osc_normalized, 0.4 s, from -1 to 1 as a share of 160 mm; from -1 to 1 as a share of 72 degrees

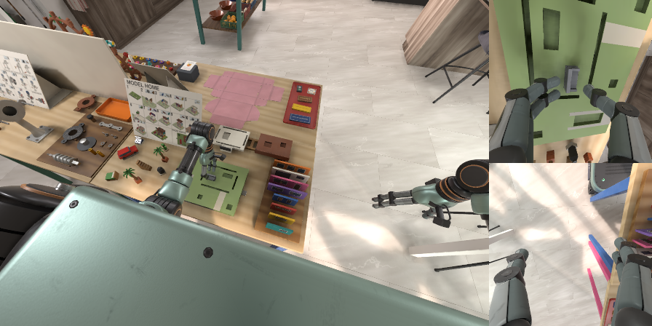R 417 -415 216, 0 0 -100, 0 100 0, 126, tips 0 -75 146, 12 74 147, -12 74 147. L 429 289 46, -23 -2 -97, -97 -5 23, 34, tips 0 28 145, 12 -23 146, -12 -23 147. Base. Camera 118 19 769, 49 15 -86, 30 -96 0

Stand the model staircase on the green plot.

[-0.001, 0.003, 0.002, 0.000, 0.000, 0.000, -1.00, 0.000, 0.000, 0.000, 0.000, 0.000, 0.000, 0.000, 0.000, 0.000, -0.054, 0.479, 0.112, 0.118, -0.004, 0.527, 0.48, 0.000, -0.010, 0.002, 0.000, 0.000, 0.000, 0.000, -0.008, 0.001, 0.000, 0.000, 0.000]
